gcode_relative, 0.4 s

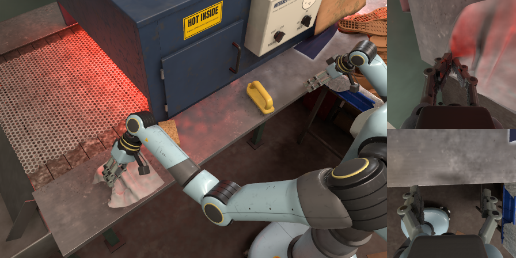R 432 -302 63, 46 -1 -89, 0 -100 1, 104. L 550 554 55, 0 62 -78, -1 -78 -62, 2. Camera 38 615 934, 47 -36 -81, -61 -79 0

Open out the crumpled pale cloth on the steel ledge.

T2 G91 G1 X0.2 Y-19.4 Z5.7 A9.4 B0.0 C0.0 S0.0
